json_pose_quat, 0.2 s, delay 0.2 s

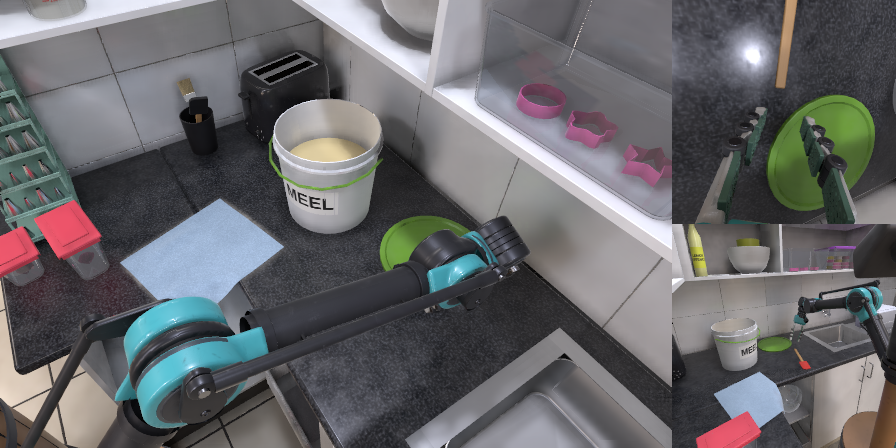R 703 528 955, -30 20 -93, -42 85 32, 44. Camera 626 -30 1741, -15 66 -73, 98 22 0
{"arm": {"position": [0.703, 0.528, 0.955], "rotation": [0.124, 0.239, -0.953, -0.138], "gripper": 0.044}}

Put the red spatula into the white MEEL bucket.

{"arm": {"position": [0.660, 0.517, 0.966], "rotation": [0.143, 0.257, -0.956, 0.000]}}
